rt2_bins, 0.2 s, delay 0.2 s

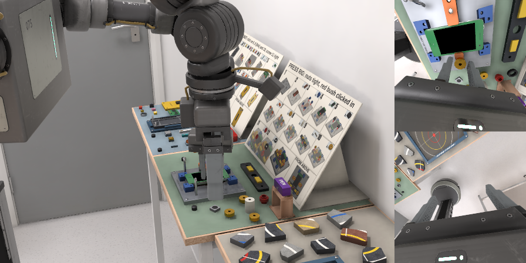R 488 -384 343, 0 0 -100, 0 -100 0, 110. L 474 159 56, 0 0 -100, 99 -12 0, 34. Base. Camera 495 -1078 699, -4 92 -39, 100 2 -5

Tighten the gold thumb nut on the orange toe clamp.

0 128 128 128 128 128 128 0 128 128 128 129 129 212 177 128 128 128
